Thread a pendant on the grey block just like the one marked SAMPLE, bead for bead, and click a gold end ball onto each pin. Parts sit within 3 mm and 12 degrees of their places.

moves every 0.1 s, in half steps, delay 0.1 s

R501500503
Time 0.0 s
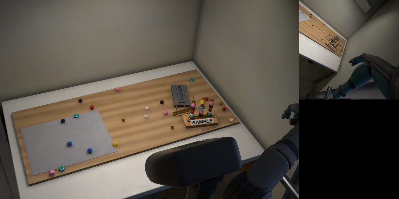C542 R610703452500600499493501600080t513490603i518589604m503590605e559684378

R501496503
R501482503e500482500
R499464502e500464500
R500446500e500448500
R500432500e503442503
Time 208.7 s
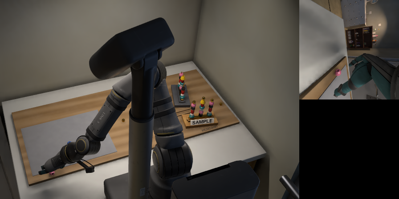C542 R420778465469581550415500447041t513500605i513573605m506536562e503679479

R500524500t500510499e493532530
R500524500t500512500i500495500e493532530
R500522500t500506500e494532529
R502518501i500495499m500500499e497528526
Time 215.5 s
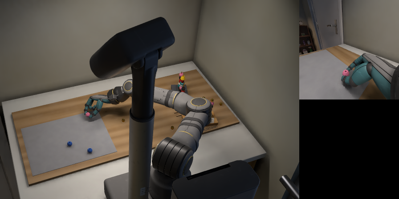C542 R445781537452571448424496565006t513526604i513553605m506537558e549735498

hold
hold
hold
R502508501
R502514501
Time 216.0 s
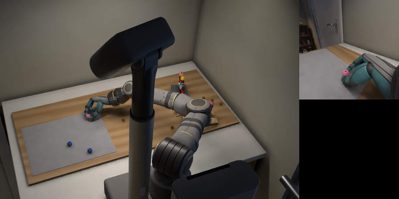C542 R445782537452571448424496565006t513526604i513553605m506537558e549735498

R502516501
hold
R500504500
hold
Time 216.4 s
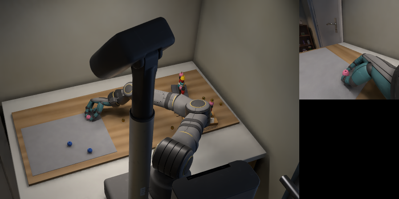C542 R445784537452571448424496565006t514526604i513553605m506537558e549736498

hold
Rt499501500i500498500
Rt499500500i500499500
Rt500499500i500501500
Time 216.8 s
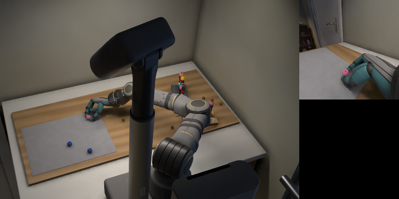C542 R445784537452571448424496565006t514526604i513553605m506537558e549736498

Rt500498500i500502500
Rt500497500i500503500
Rt499496500i500503500
Rt499491500i500508500m500500502
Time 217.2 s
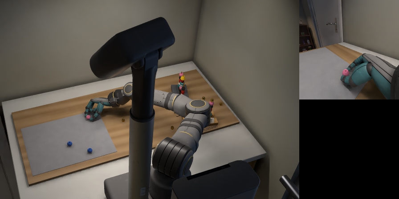C542 R445784537452571448424496565008t515525604i513555605m506537558e549736498

Rt498490501i500509500
Rt497489501i500508500m500499503
Rt496491501i500503500m500500503
Ri500499500
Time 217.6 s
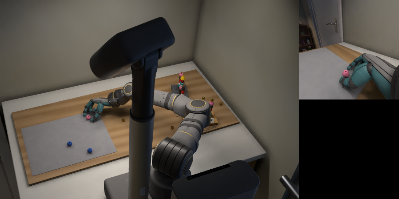C542 R445784537452571448424496565020t515518604i513564605m506536560e549736498

Rt496494500
R500494500t495494500
R500478500
R500468500501504496500t495496500
R498466499505508491500t498500500
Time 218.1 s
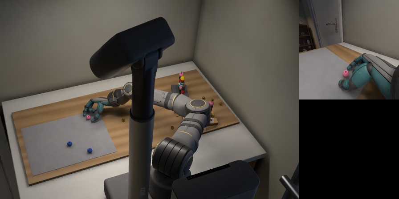C542 R445783537452571448424496565025t511512604i513562605m506536562e549735498

R500474497509516484500t502504500
R498482496512522476500t503505500
R498488496515528470500t502504500
R497490495516532466500e450340491
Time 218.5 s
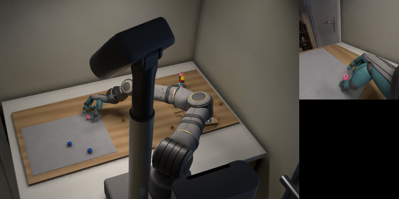C542 R445779537455577455430500571022t512515604i513562605m506536562e548720499

R497492495517532465500
R497492495518532463500
R498492496520532464500
R500488497520534464500
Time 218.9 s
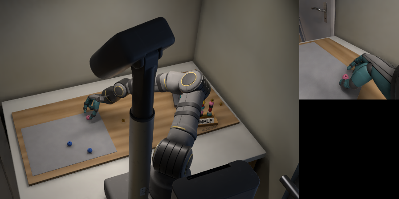C542 R445779536464588469443506582021t513516604i513562605m506536562e534695495

R500484500521534466500
R497478503521534466500
R495476503521534466500
R492476504521534466500
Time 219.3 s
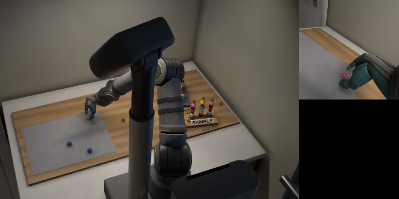C542 R445779536478596483459507591021t513516604i513562605m506536562e508678480

R493480502521534466500
R492484501521534466500
R494488500517530470500
R497494500512520479500
